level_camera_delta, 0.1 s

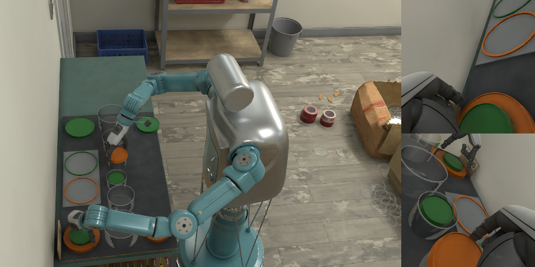R -206 1425 1329, 0 100 -1, -63 -1 -78, 54, tips 15 0 125, 15 95 126, 6 44 63. L -293 1467 971, -1 100 1, 83 1 -56, 71, tips 15 12 123, 15 -104 124, 6 -43 74. Base. Camera 1515, 7 69 72, 100 -10 0

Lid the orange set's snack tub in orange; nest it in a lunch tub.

R504466485500500500485t501530499i501473501m500500500 L500500500500500500499t500500501i500498500m500500500 B500500500
